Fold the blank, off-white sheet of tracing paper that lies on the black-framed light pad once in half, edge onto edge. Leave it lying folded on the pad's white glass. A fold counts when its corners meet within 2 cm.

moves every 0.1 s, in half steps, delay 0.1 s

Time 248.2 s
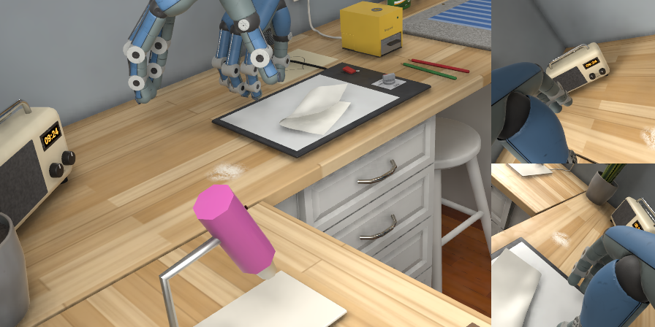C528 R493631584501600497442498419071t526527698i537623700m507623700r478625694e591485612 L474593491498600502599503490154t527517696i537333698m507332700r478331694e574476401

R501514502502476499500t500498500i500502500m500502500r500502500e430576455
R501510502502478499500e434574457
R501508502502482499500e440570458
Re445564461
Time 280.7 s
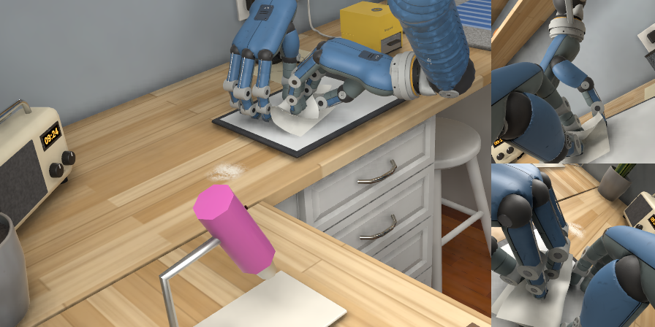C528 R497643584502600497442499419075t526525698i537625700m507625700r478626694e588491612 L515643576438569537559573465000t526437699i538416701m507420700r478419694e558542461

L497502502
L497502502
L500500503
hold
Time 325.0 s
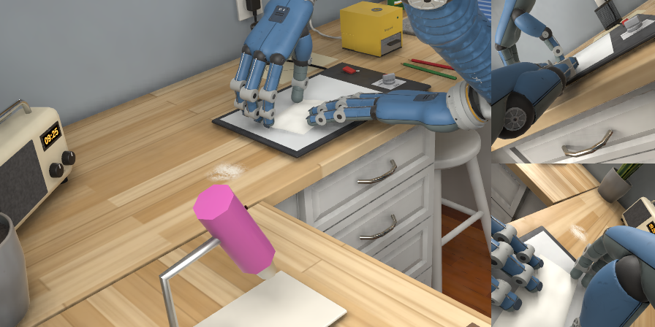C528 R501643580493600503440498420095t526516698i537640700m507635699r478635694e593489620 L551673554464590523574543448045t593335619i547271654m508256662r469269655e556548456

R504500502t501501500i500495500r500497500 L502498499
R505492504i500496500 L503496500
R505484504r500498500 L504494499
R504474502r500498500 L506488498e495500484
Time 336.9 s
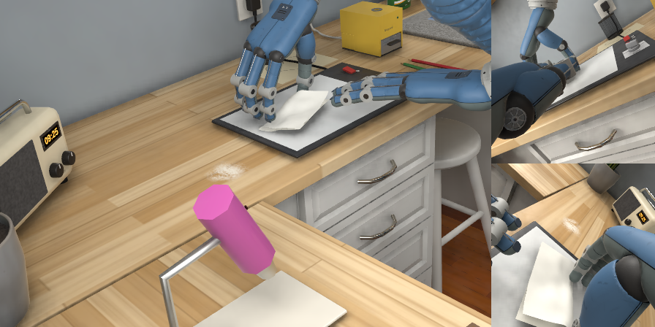C528 R502643583493600503432498427099t526511698i537634700m507639700r478640694e597490625 L563660546464590523574543448045t593335619i547271654m508256662r469269655e555541453

Ri501512500
Ri501512499
Rt502498500i501509499
Rt502498500
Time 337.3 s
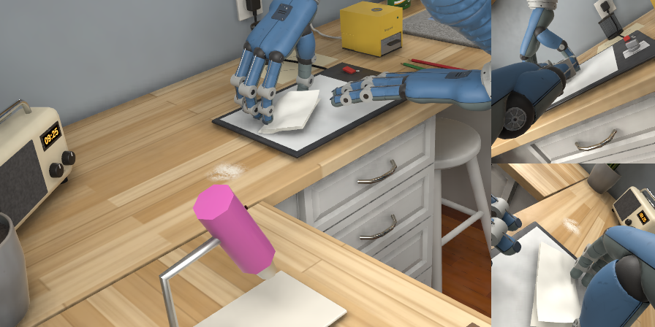C528 R502643583494600503432498427105t525511698i537644699m507639700r478640694e596490625 L563660546464590523574543448045t593335619i547271654m508256662r469269655e555541453

Rt501501500i500502500m500499500r500496500
Rt501506500i500497501m500498500 L504502499
Rt501509500i500494501m500497500
R505516504r500498500
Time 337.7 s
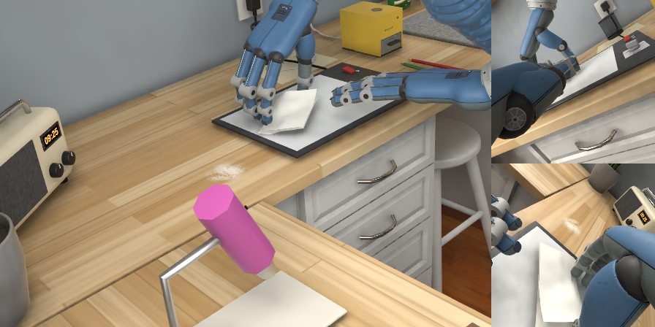C528 R502643583494600503432498427104t525511698i537644699m507638700r478637694e596490624 L563660546464590523574543448045t593335619i547271654m508256662r469269655e555541453

R505518504
Rt501507500
Rt501506500i500494500r500499500
R505516504
R505514504t501503501m500501500r500502500
R505508504t501501501i500495501m500503500r500505500
R505502504t501499501m500504500r500506500
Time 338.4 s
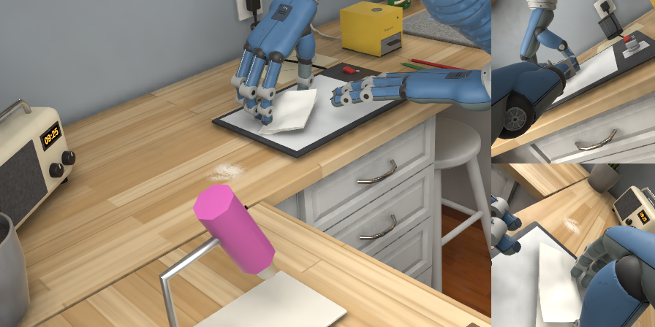C528 R502643583494600503432498427104t525511698i537644699m507636700r478635694e596490625 L563660546464590523574543448045t593335619i547271654m508256662r469269655e555541453

R505492504t501497500i500498500m500505500r500506500
R505482504t501497500i500498500
R505472504t501495500i500501500m500504500r500503500
R501464502t501497500i500502500
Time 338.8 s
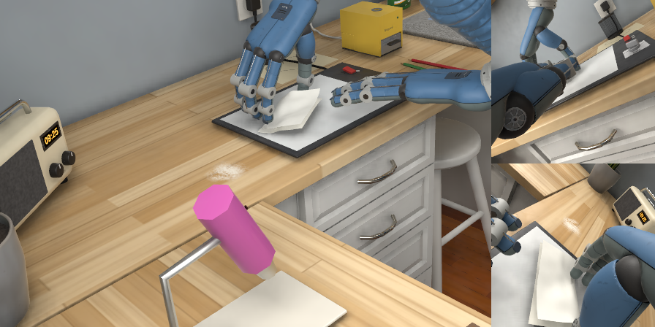C528 R502642583494600503432498427107t526509698i537641700m507641700r478642694e597489625 L563660546464590523574543448045t593335619i547271654m508256662r469269655e555541453

R500462503t500497500i500504500m500503500r500503500
R495460506i500503500m500502500
R493462508t500497500i500504500m500503500r500504500
R491464512
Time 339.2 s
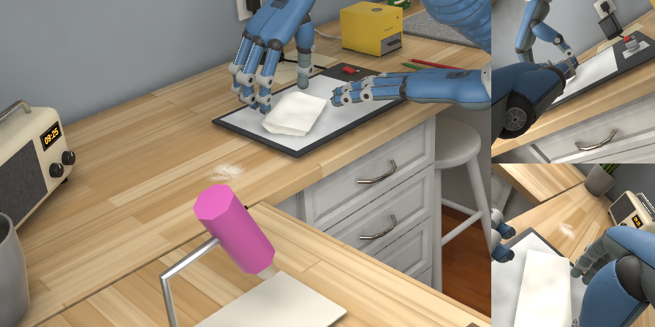C528 R501635584493600503432497427114t526505698i537645700m507645700r478645694e599482620 L563660546464590523574543448045t593335619i547271654m508256662r469269655e555541453

R488468511m500502500e452504431
R487470513
R487474513
R490480510
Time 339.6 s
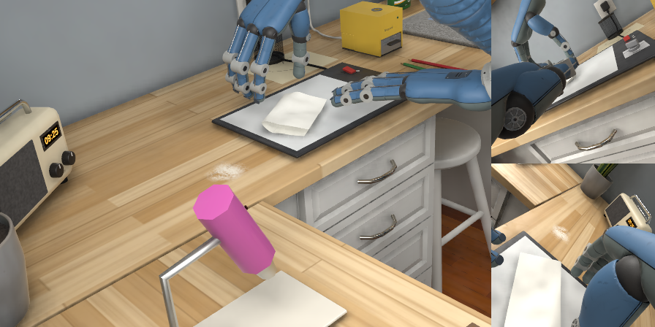C528 R499630585493600503432497427118t527503698i537647700m507647700r478648694e599479617 L563660546464590523574543448045t593335619i547271654m508256662r469269655e555541453

R493488508
R498494504
hold
hold
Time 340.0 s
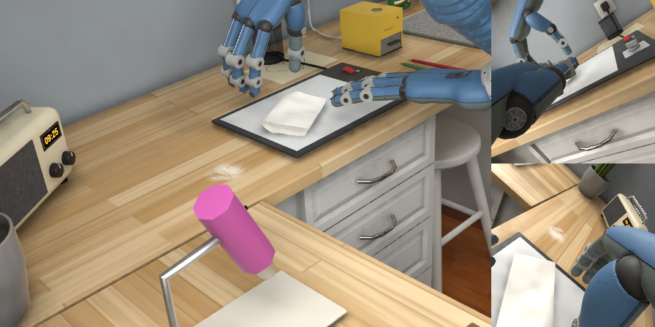C528 R498628586493600503432498427118t527503698i537647700m507647700r478648694e598477614 L563660546464590523574543448045t593335619i547271654m508256662r469269655e555541453

hold
R505500504t500498500i500501500m500502500r500502500
R505498506t500497500i500503500m500503500r500503500
R508494511
R512492516t500496500i500504500m500504500r500504500
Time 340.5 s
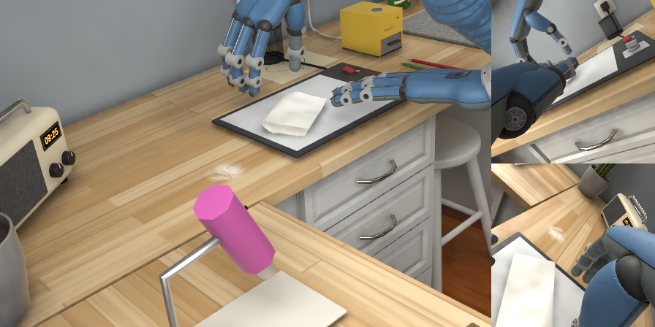C528 R498627587493600504432498427122t526501698i537649700m507649700r478650694e599476614 L563660546464590523574543448045t593335619i547271654m508256662r469269655e555541453

R515490523
R519488531t500496500i500504500m500505500r500505500
R520488540t500497500i500503500
R524486547t500496500i500505500m500505500r500505500
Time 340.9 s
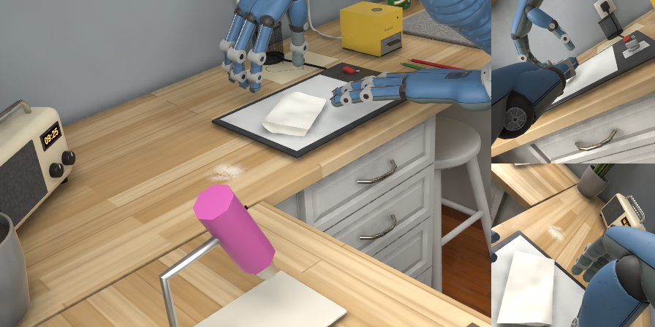C528 R500626590493600503432498427131t526496698i537653700m507653700r478654694e602475615 L563660546464590523574543448045t593335619i547271654m508256662r469269655e555541453

R526486558t500496500i500504500
R528488567t500496500i500504500m500504500r500504499e474528499
R530490575t500496500i500504500m500504500r500504499
R530492583t500496500i500504500m500505500r500505500
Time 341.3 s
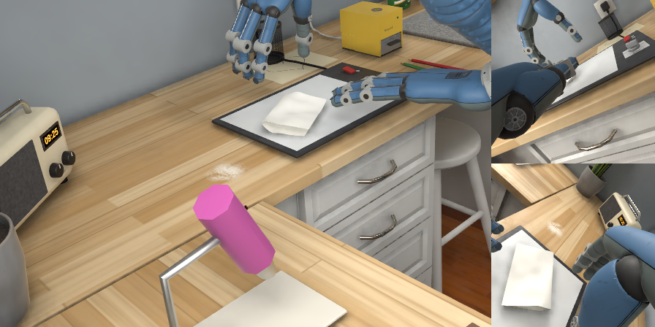C528 R503624598493600503432497427141t526491698i537659700m507658700r478659694e606473620 L563660546464590523574543448045t593335619i547271654m508256662r469269655e555541453

R531494590t500496499i499504500m500505500r500505500
R532498591t500496499i499503500m500504500r500504500
R531500590t500497499i500503499m500504500r500503500e468540507
R531500587t500496499i500503499m500504500r500504500
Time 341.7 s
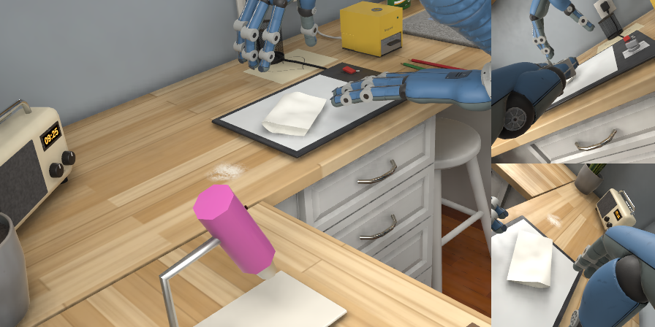C528 R507623610493600503432497427151t526486697i537664699m507663700r478664694e609473623 L563660546464590523574543448045t593335619i547271654m508256662r469269655e555541453

R527500578
R526500571
R520500553m501501500
R516500538
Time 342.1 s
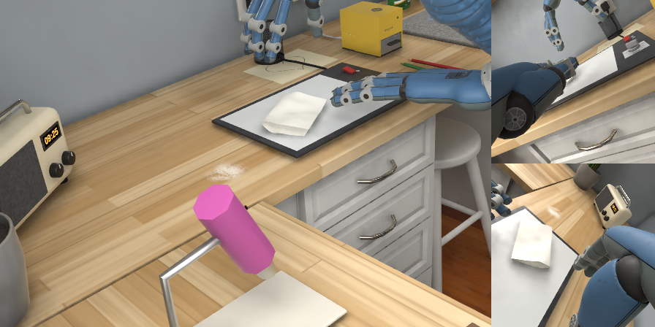C528 R511623624493600503432497427154t526482696i537666699m506667700r478668694e613474628 L563660546464590523574543448045t593335619i547271654m508256662r469269655e555541453

R510500523
hold
hold
hold
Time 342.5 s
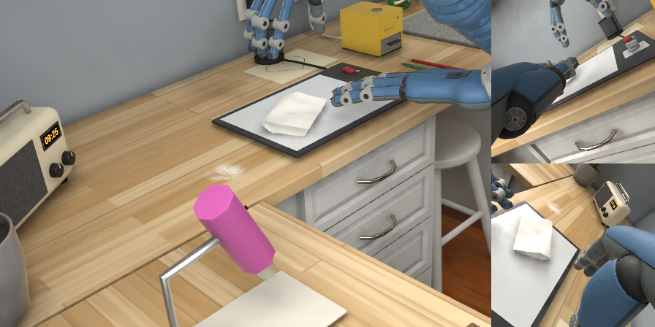C528 R513623627493600503432497427154t526482696i537667699m507667700r478668694e613475629 L563660546464590523574543448045t593335619i547271654m508256662r469269655e555541453

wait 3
R503498500
hold
hold
R502498496t500501500m500499499r500499500 L500502503
R501498492t500504501i500497501m500496500r500496500 L496502505
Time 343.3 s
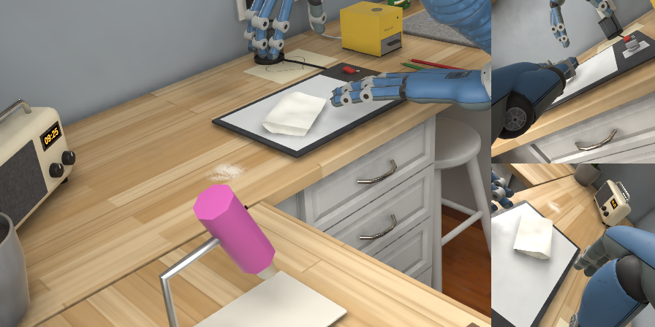C528 R513623627493600503432498427154t526482696i537667699m507667700r478668694e613474628 L563660546464590523574543448045t593335619i547271654m508256662r469269655e555541453

R499498478t500506502i500496501m500499500 L492504509
R496496468t500507501m500496500r500496500e443534478 L488504511500498500500
R492496456500498500500t500505501i500497500m500495500r500495500 L485504514500496500500
R488498448t500506500i500496499m500491500r500491500 L482502516500494500500
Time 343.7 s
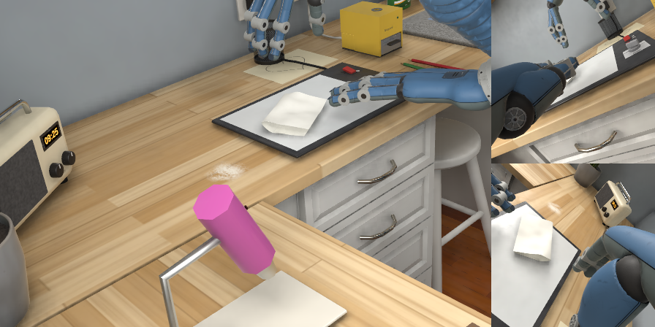C528 R512623625494600503432498427148t526488698i537659701m507665700r478664694e612474627 L562660547464591523574542448045t593335619i547271654m508256662r469269655e555540453

R488500441t500505500i500496498m500495500r500495500 L482504519501492502500
R486500433501498502500t500508500i500496498m500492500r500492500 L481504522503492500500
R484500429501498502500t500510500i500493499m500488500r500489500 L479506526503490500500
R483500425t500503500i500501500m500498500r500494500e432536457 L481506527502488499500
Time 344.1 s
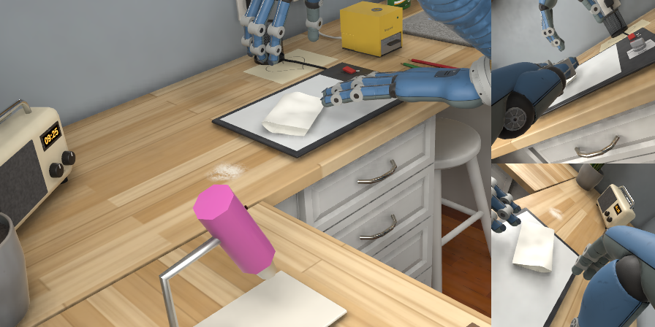C528 R510623616494600503433499426133t526496698i537653700m507656699r478656694e610473624 L558660550464591522576542451045t593335619i547271654m508256662r469269655e556541455

R481502422t500512501i500494501m500497500r500495500e429538456 L480506533501486502500
R481504422498496501500t500505500i500494500m499494500r500495500e428540455 L483508533501484502500
R481506422t500510500i500490500m500488500r500488500e425542451 L481510535501484502500
R482506423498496501500t500507499i501492499m500488500r500488500e425544451 L480514533501484502500
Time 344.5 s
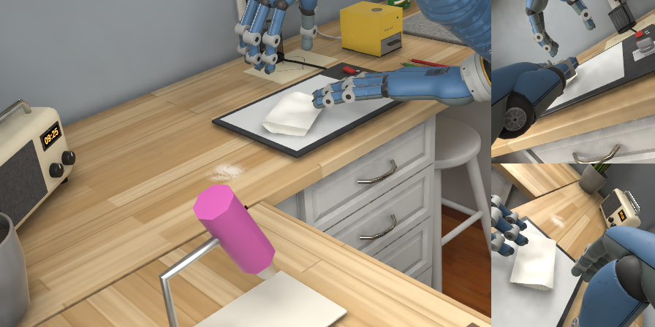C528 R506623605494600504433499425115t527507699i536647700m507649699r478647694e607472619 L554661555463591519580542456045t593335619i547271654m508256662r469269655e557543459

R481510426t500509500i501490500m500488500r500488500e426546453 L481518532501486502500
R481510429500498503500t500509500i500489500m500488500r500488500e428546455 L482520529501488502500
R483512435500498503500t500510500i500488500m500488500r500488500e428548455 L486522521e502542499
R485514441500496503500t500509500i500489500m500488500r500488500e429550456 L489524516501494502500e499548488
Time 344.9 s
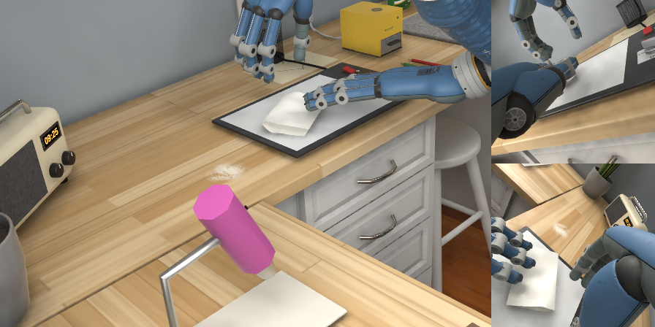C528 R503625593494600504435499424092t527516698i537634700m507633700r478632694e602473614 L550664560461591516583542464045t593335619i547271654m508256662r469269655e559548463

R487516447t500509500i500488500m500488500r500488500e431552459 L492524509e497546482
R488514451498498501500t500509500i500488500m500488500r500488500e434552460 L494524505e498538484
R489514456498498501500t500509500i500487500m500488500r500488500e435552461 L497524502
R491514462t500510500i500487500m500488500r500488500e435552461 L498522501
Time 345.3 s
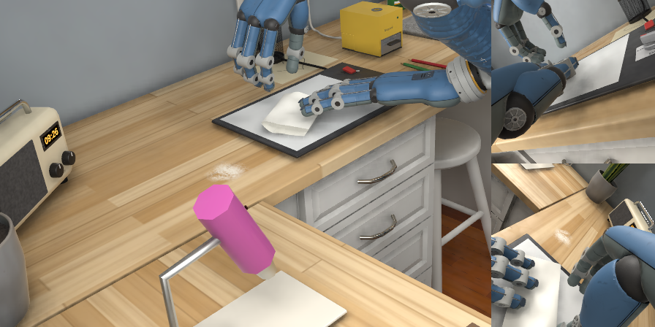C528 R500627584494600504436499423065t527527698i537619700m507618700r478616694e599475611 L548667562460591515584542466045t593335619i547271654m508256662r469269655e560553464

R493514468t500510500i500487500m500488500r500488500e439552463 L498522501
R495514474498498501500t500511500i500487500m500488500r500488500e442552466 L498520501
R497514480t500511500i500487500m500488500r500489500e445550467 L502520499e497528482
R498512484t500512500i500488500m500489500r500495500e446550468 L502518499e495534476
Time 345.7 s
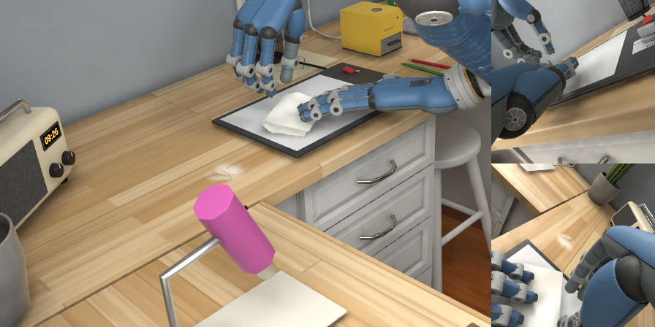C528 R498629578494600504437499422038t527539698i537603700m507603700r478601694e596477609 L547671562460590515584543466045t593335619i547271654m508256662r469269655e560556464

R499508488t500512500i500493500m500494500r500495500e449546469 L503516498e495532476
R498506491i500497499m500499499e451544469 L502514499
R499504496501500502500t500507498i500495498m500497499e453540468
Rt500503500i500499500m500499500 Lm500500501
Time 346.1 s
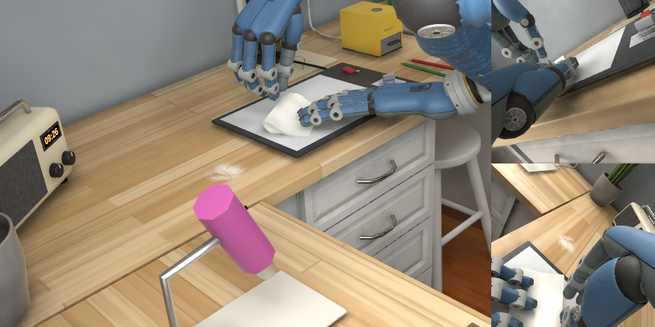C528 R498631576494600504438499422013t527554698i537592700m507593699r478593694e594478609 L547673562460590515584543466046t593335619i547271654m508255662r469269655e560560463

Rt500506499i500497500m500499500
Rt501513497i500494498m500498499 Li499500500
Rt499501500i500501500m499500500
Rt499497501m500500501 Lm500501502
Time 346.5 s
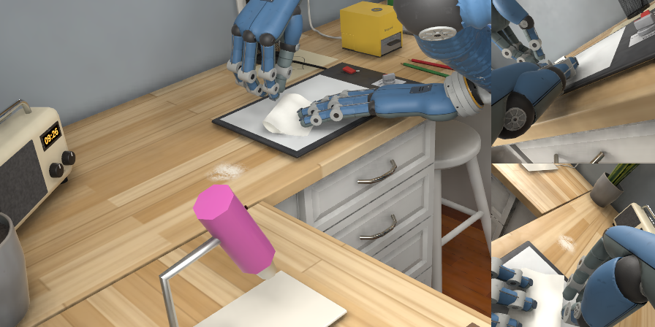C528 R497631576494600504438499422004t527561697i537588699m507592699r478593694e594478609 L547673562459590516583544466046t593335619i547271654m508254662r469269655e560560463

Rm500501501 Li500500501
hold
Lm500502502
R504502502 Lm500502501
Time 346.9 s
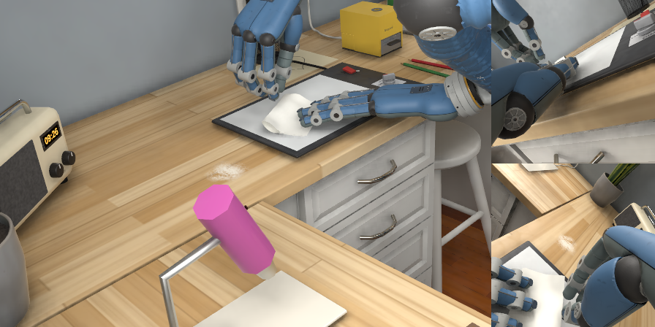C528 R497631576494600504438499422008t526558698i537591700m507592700r478593694e594478609 L547673562459590516583544466047t593335619i547270654m508254662r469269655e561560463

Lm500502501
Li500501500m500502502
hold
R503502500
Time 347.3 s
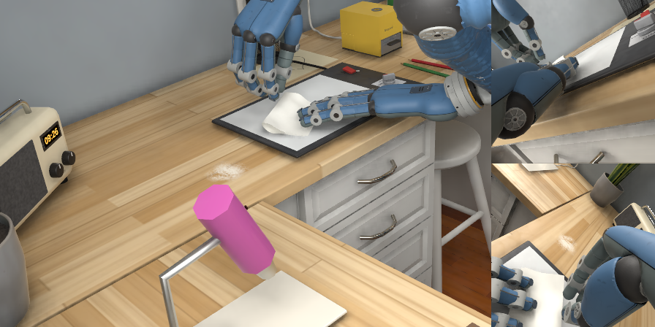C528 R497631576494600504438499422008t526558698i537591700m507592700r478593694e594479609 L547673562459590516583544466046t593335619i547271654m508255662r469269655e560560463

hold
hold
R503506500 Lm500502503
R504510499
R504514499 Li500501501m500503503
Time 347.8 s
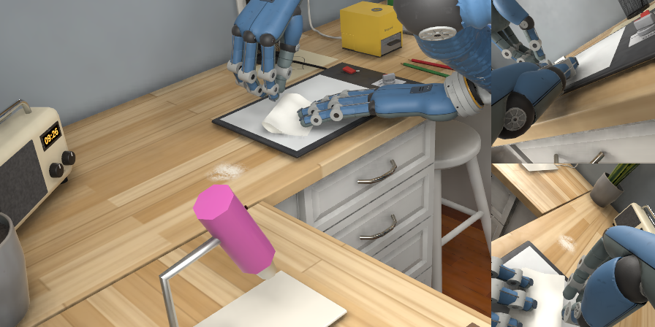C528 R497631576494600504438499422008t526558698i537591700m507592700r478593694e594479609 L547673562459590516583544466046t593335619i547271654m508255662r469269655e561560463

R504516499 Li500500501
R504518499
R504518499
R503518500
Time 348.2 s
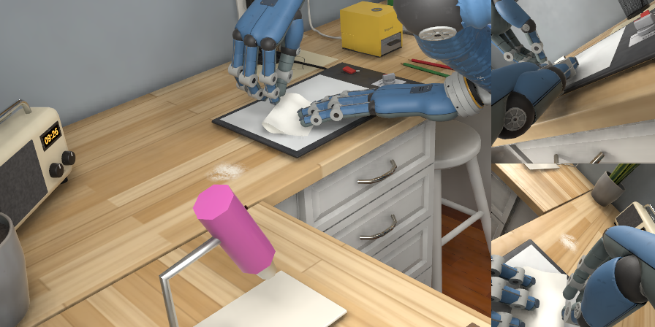C528 R498633576494600504438499422008t526558698i537591700m507592700r478593694e593480610 L547673562459590516583544466046t593335619i547271654m508255662r469269655e561560463

R501516502
R500516503
R498516504 Li500501500
R495516504
